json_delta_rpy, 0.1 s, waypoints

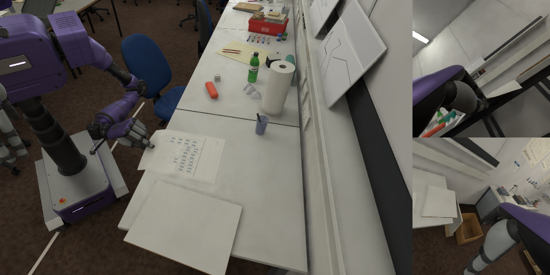R 661 52 435, 0 0 -100, 100 0 0, 168, tips 26 -18 216, 37 182 218, 7 183 219, -22 184 213, -49 181 180. L 551 477 5, 61 61 -50, -35 -36 -87, 0, tips 27 -67 219, 29 -93 221, 11 -79 109, -17 -75 98, -39 -73 89. Camera 1433 297 977, -58 36 -73, 53 85 0

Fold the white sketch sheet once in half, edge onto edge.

{"right": {"position": {"x": -0.7, "y": 0.3, "z": -0.4}, "rotation": {"roll": 0.0, "pitch": 0.1, "yaw": -0.1}}, "left": {"position": {"x": 0.1, "y": -0.1, "z": 0.0}, "rotation": {"roll": 0.0, "pitch": -0.2, "yaw": -0.2}, "thumb": {"thumb_x": 0.5, "thumb_y": -11.3, "thumb_z": -4.2}, "index": {"index_x": 1.9, "index_y": 12.0, "index_z": -3.7}, "middle": {"middle_x": 0.0, "middle_y": 0.0, "middle_z": -0.1}, "ring": {"ring_x": -0.8, "ring_y": -0.1, "ring_z": -0.3}, "little": {"little_x": 1.1, "little_y": 1.1, "little_z": 0.6}}}
